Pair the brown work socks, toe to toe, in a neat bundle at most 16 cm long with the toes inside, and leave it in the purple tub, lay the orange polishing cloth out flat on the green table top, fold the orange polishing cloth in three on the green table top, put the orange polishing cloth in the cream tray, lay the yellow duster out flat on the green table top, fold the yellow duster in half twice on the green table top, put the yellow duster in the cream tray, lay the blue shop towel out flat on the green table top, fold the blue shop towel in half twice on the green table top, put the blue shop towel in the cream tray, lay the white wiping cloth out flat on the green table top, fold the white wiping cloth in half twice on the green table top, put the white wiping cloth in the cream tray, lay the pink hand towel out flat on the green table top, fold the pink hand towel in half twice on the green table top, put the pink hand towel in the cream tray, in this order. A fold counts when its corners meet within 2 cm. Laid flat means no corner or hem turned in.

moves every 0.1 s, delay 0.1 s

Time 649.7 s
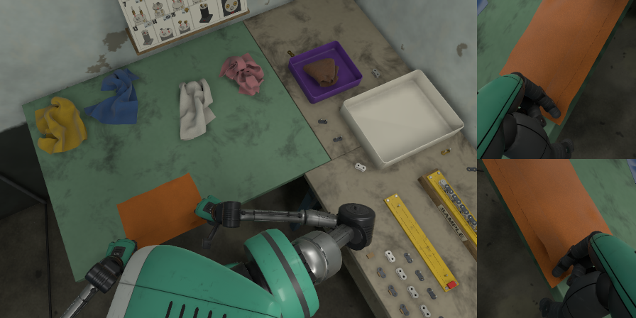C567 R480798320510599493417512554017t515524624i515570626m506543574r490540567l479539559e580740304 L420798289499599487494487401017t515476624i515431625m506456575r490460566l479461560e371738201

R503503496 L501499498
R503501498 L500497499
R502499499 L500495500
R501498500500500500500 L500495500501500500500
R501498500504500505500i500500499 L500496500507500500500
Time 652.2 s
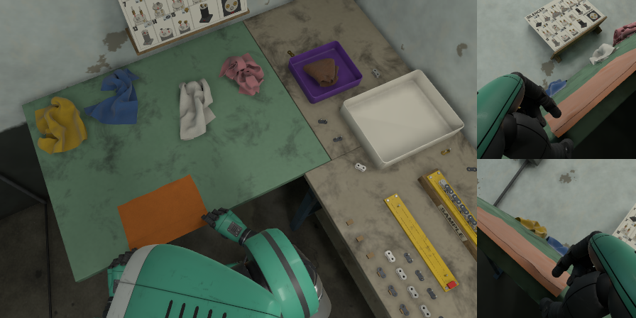C567 R478802321436565541445424535017t515524624i515569625m506543574r490540567l479539559e557753228 L421800291504566575496575434017t515476624i515430625m506456575r490460566l479461560e385739178

R500500500501500501500 L500500500
hold
hold
Rt500502500i500498500 Lt500498500i500503500
R499499500t500503500m500500499r500500499e505500503 Lt500497499i500504499m500500499l500500499
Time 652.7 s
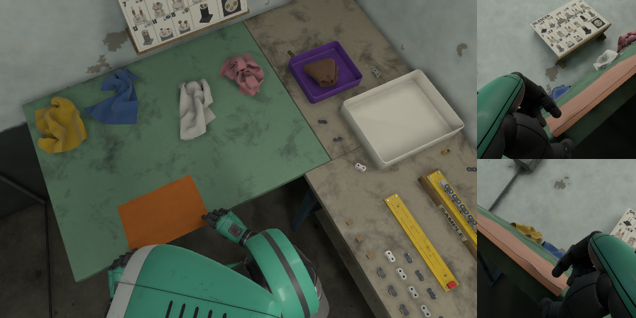C567 R478802321436564542446423535016t515525624i515569625m506543574r490540567l479539559e556753228 L421800291504565576497576436017t515475624i515431625m506456575r490460566l479461560e385739179

Rt501508499i501494499m500500497r500500497l500500498 L501500500t500493499i500508498m500500497r500500497l501499498
Rt500501500i500501500m499500500r500500499l499500500 L501500501t500501500i499500500m499500500r500499500l500499500
Rt500504499i500497499m499500500 Lt500498500i500502500m499500500r500500499l500499500
Rt499497501i499501501m500500502r500500501l500500501 Lt500502501i500497501m500500502r500500502l500500501
Rt499498501i499503501 Lt500498500i500502500m501500500r500500501
Rt500500501i500499501e504500502 Lt499500501i499501501m500500501r500500501
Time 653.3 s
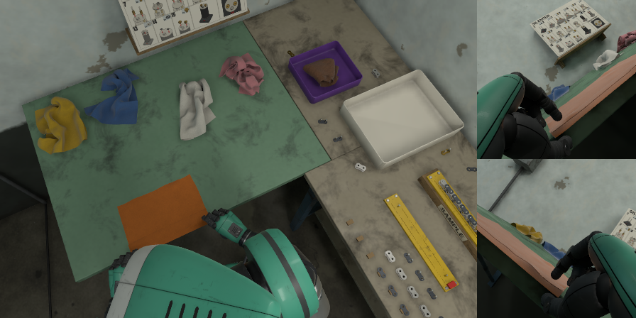C567 R478801321436564541446423535011t515529624i515566625m506543574r490540566l478539559e557753228 L421800292504565576497576435012t515472624i516434625m506457574r490460566l479460559e385740179

Rt500505499i500496499m500500499 Lt500498500i500502500
Rt500501500i500497500m500501500e506499503 Lt500493499i501506499m500500498r500500498l500500499
Ri500499500 Lt500499500i500501500m500499500r500501500l500501500
Rm500500501 Lm500500501r500500501
Lr500500501l500500501
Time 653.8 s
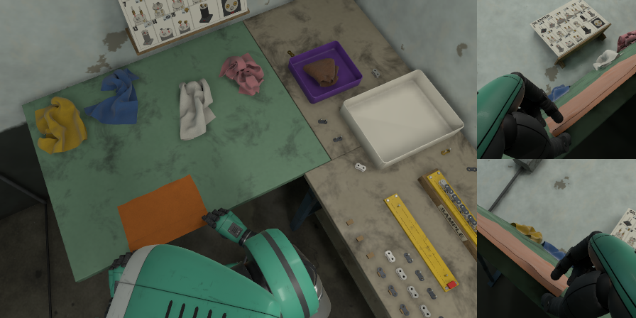C567 R478801321436564541446423535010t515530625i515565625m506544574r490540566l478539559e559753229 L421800292504565576497576435007t515469624i516438625m506456573r490460565l479461559e385740179

R499499500t500502500i500497500 Lt500501500i500501500
Rt500505499i500496499m500500499e503500502 Lt500496499i500505499m500500499r500500499l500499499
Rt501510498i501492498m500500497r500501498l500500498 L501500501t500497500i500503500m500499500r499500500l501500500
Rt500501500i500499500m499500500r500500501l501500500e507499504 Li500502500r499500500
Rt500502499i500498500m500500501r500500501 Lt501495499i501505498m500500499r500500499l500500499
